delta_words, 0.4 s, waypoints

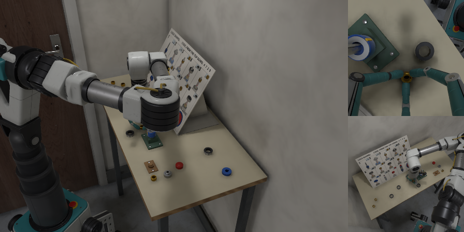R -127 863 1045, 0 100 0, -69 0 72, 15, tips 0 -12 198, 12 7 199, -13 7 199. Base. Camera 875, 0 61 79, 100 0 0

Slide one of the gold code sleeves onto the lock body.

R right 14 up 124 near 25 tipaway 1 ccw 20 close 14t500513495i480490492m520490492 B500500500
